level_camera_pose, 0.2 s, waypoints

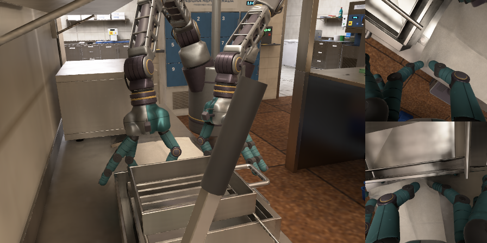R -98 473 870, 12 97 -19, -98 9 -16, 39, tips 0 -35 232, 37 163 207, 0 33 234, -37 164 206. L 119 476 962, -10 98 -16, -78 2 62, 14, tips 0 23 232, 37 -164 206, 0 -20 235, -37 -159 211. Camera 525, 0 32 95, 100 1 0
R475618468512597481402509484039t500500500i500500500m500500500r500500500 L530619491490598484422502562014t500500500i500500500m500500500r500500500

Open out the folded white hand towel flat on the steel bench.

R476623468512597480402509484040t500499500 L530624490490598484422502562014r500495495
